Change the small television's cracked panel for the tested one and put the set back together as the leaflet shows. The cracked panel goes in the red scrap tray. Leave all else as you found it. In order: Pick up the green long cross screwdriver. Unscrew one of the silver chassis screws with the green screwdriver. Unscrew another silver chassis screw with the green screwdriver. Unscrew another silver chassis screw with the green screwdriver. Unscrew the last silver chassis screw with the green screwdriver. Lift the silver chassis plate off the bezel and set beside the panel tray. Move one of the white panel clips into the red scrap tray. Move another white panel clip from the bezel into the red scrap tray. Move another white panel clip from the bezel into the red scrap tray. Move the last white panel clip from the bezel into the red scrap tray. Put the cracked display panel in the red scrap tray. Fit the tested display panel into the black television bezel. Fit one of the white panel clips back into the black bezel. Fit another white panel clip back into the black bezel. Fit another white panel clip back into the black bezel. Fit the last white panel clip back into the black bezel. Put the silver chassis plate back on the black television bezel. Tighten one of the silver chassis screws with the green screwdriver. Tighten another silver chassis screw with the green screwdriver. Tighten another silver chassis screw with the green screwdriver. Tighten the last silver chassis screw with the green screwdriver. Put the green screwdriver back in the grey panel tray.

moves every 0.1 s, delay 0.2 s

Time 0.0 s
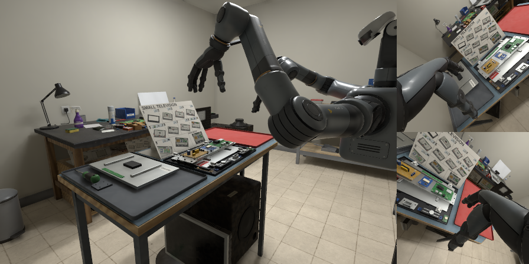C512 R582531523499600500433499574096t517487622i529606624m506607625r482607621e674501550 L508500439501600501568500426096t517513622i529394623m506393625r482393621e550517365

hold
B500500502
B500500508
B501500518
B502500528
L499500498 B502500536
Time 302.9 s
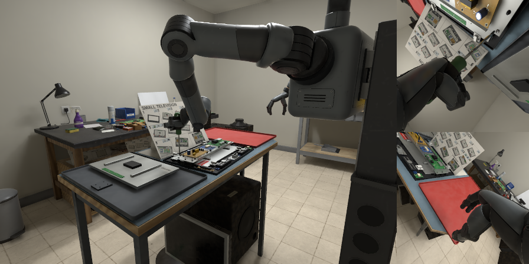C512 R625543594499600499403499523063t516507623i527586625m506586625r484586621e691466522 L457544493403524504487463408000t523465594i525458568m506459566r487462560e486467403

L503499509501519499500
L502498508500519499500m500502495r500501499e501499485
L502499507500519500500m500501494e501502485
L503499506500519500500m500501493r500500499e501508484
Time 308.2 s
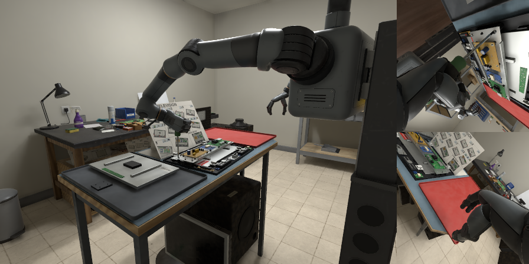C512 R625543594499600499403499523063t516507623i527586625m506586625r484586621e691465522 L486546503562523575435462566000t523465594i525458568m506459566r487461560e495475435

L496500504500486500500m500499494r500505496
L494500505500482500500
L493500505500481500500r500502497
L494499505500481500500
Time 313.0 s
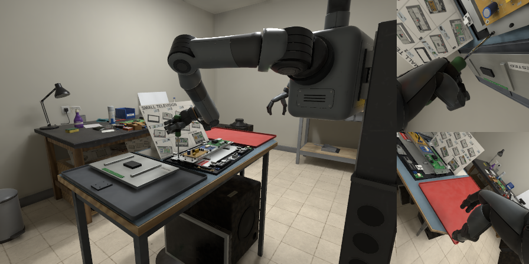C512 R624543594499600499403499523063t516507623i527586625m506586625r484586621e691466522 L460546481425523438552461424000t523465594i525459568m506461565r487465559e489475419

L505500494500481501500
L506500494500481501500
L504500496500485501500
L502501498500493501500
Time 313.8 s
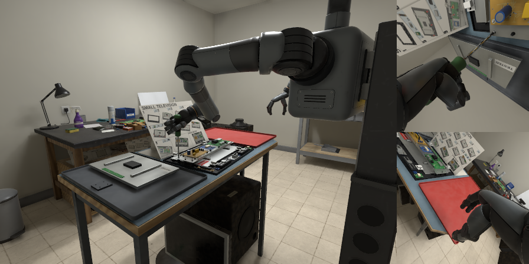C512 R625543594499600499403499523063t516507623i527586625m506586625r484586621e691466522 L464546476455523414577462449000t523465594i525459568m506461565r487465559e492481428

L498495501500505501500
L496494503500510501500
L494496505500516500500e496487491
L493497506500519500500
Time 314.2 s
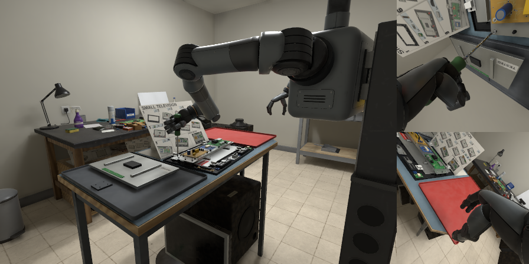C512 R624543595499600499403499522063t516507623i527586625m506586625r484586621e691466522 L464545477450523417574462445000t523465594i525459568m506461565r487465559e492480427

L494499506500519500500
L495500506500519500500
L496499508500519500500
L496500508500519500500
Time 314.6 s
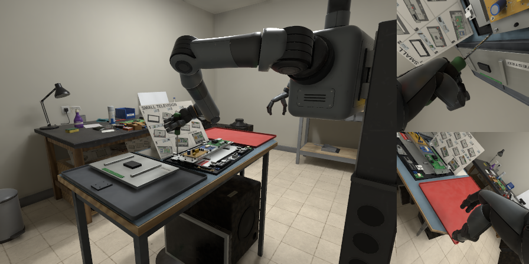C512 R625543594499600499403499522063t516507623i527586625m506586625r484586621e691465522 L460544480429522433556462427000t523465594i525459568m506461565r487465559e490475423

L496500507500519500500
L497499507501519500500
L498499507501519499500e498490484
L498500508500519499500
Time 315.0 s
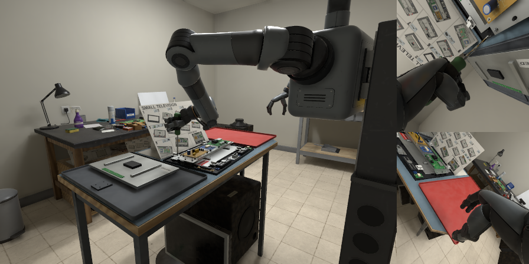C512 R625543594499600499403499523063t516507623i527586625m506586625r484586621e691465522 L457544485413522456533462414000t523465594i525459568m506461565r487465559e488472416

L498500509500519500500
L499499509500519500500m500498499r500496501
L500500508500519500500m500497499r500494502
L500499508500519500500m500496498r500494502
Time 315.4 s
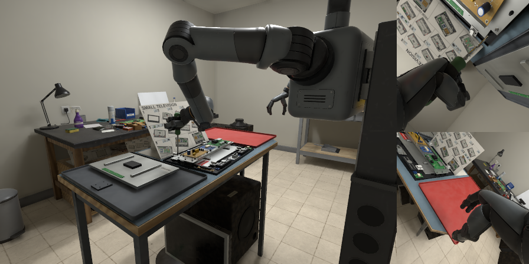C512 R625543594499600499403499523063t516507623i527586625m506586625r484586621e691466522 L456544490404522483507462408000t523465594i525459568m506461565r487465559e487469409

L501500507500519499500m500497497r500494502
L501499508501519499500m500498495r500496500e500495483
L501499508501519499500m500500494r500499499
L502499508500519500500
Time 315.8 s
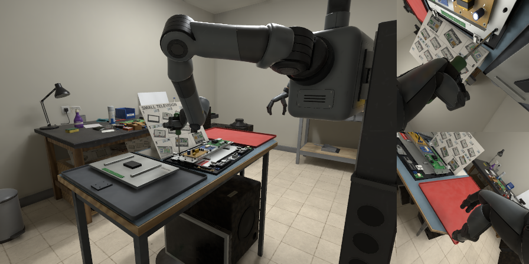C512 R625543594499600499403499523063t516507623i527586625m506586625r484586621e691466522 L457544494403522511481462410000t523465594i525458568m506458567r487460561e486467401

L503501507500519500500
L504500507501519499500
L504500507500519499500m500502497r500504497
L504500507500518500500m500502496r500505497
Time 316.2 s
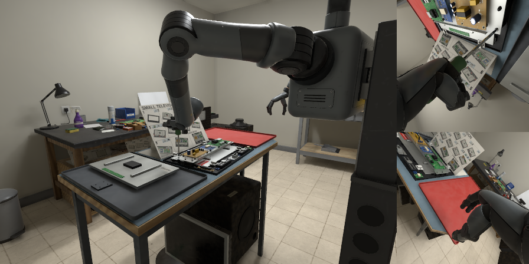C512 R625543594499600499403499522063t516507623i527586625m506586625r484586621e691466522 L458544499410522538456462419000t523465594i525458568m506459566r487460561e486467394

L505499507501517499500m500503495r500506497
L506499505501514499500m500501494r500504496
L502500502499510500500m500499494r500501497e501509492
L501499502499508500500r500497498e500493503
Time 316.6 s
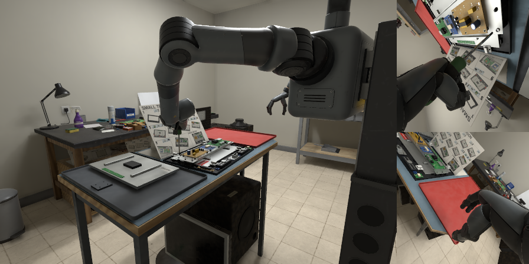C512 R625543594499600499403499523063t516507623i527586625m506586625r484586621e691466522 L462544503424522561436463433000t523465594i525459568m506461565r487465559e487473387

L501499503500507499500e499481513
L503500503500508499500e500474517
L506499504499512500500e501469523
L507499504499516500500
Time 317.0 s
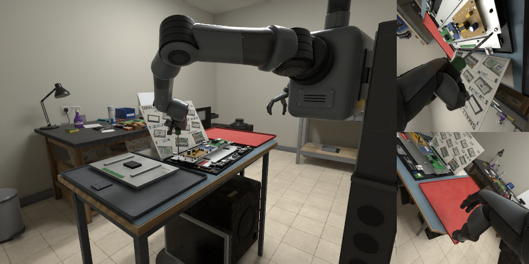C512 R625543594499600499403499522063t516507623i527586625m506586625r484586621e691466522 L462544504432522570428462441000t523465594i525459568m506461565r487464559e487472387

L507499504499519499500m500497499r500497501
L507501502499519499500m500496499r500495501
L507500502499519500500m500496499r500495501
L508500501499519500500m500497497r500496500
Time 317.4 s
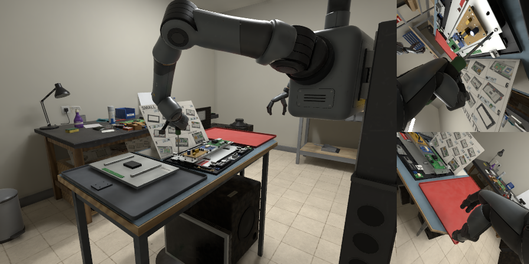C512 R625543594499600499403499523063t516507623i527586625m506586625r484586621e691465522 L466544506451522584416462461000t523465594i525459568m506460566r487463560e487460397

L509499502500519500500m500498495r500498499
L509500502500518500500m500499494r500500497
L509500501500518500500
L509500499500519500500m500502497r500503498
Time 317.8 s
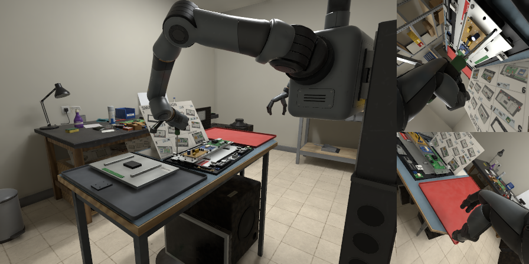C512 R625543594499600499403499522063t516507623i527586625m506586625r484586621e691465522 L471544508477522595408462487000t523465594i525458568m506458567r487460561e488458405

L509500499500519500500m500502496r500503498
L509500499499519500500m500503495r500503497
L508500499500519500500m500501494
L508500498500519500500m500500493r500500497
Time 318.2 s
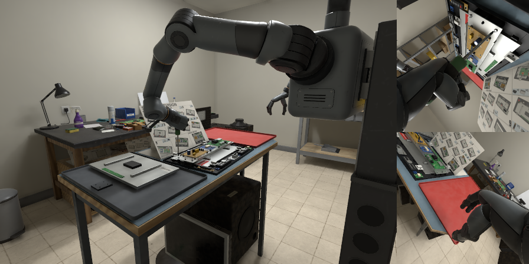C512 R625543594499600499403499523063t516507623i527586625m506586625r484586621e691465522 L476544508505522597409462513000t523465594i525458568m506460566r487464560e489460412

L508501497500518500500m500499493r500497498
L508500496500518500500e505511522
L508501495500519500500
L508501495500519500500
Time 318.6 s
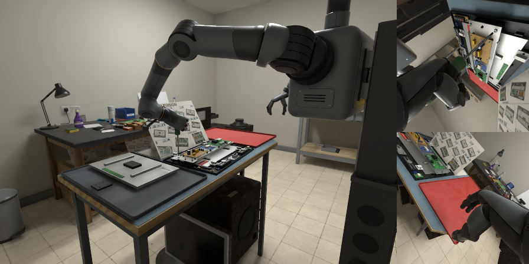C512 R625543594499600499403499523063t516507623i527586625m506586625r484586621e691465522 L480544506532522592416462539000t523465594i525459568m506461565r487464559e490465420

L507501495500519500500
L506500495500518500500
L504499497500511500500
L502499499500504500500
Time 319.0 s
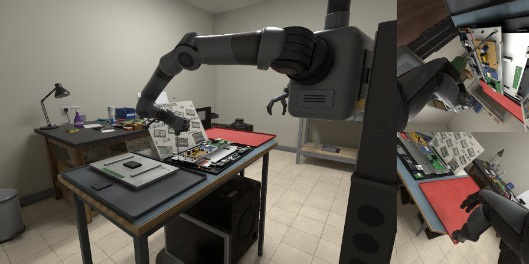C512 R625543594499600499403499523063t516507623i527586625m506586625r484586621e691466522 L485544504557522579431462561000t523465594i525459568m506461565r487463559e493471430

hold
hold
L501502500
L501503501
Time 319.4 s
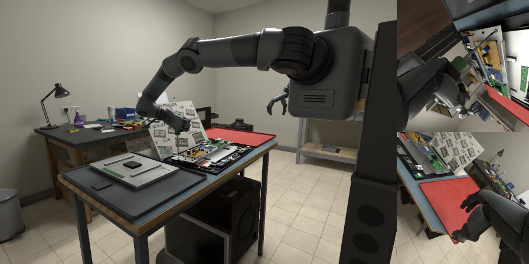C512 R625543594499600499403499523063t516507623i527586625m506586625r484586621e691466522 L486544503563522575435462566000t523465594i525459568m506461565r487463559e494474434

L501503501499500500500
L500502501
L500503500
L500503499
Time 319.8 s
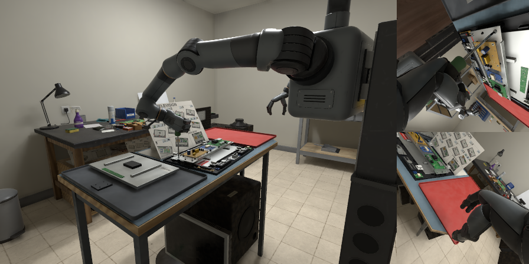C512 R625543594499600499403499523063t516507623i527586625m506586625r484586621e691466522 L486545503563523575435463566000t523465594i525459568m506461565r487463559e495475434

hold
hold
L497500503500492500500m500497499r500498501
L494500505500483500500m500496499
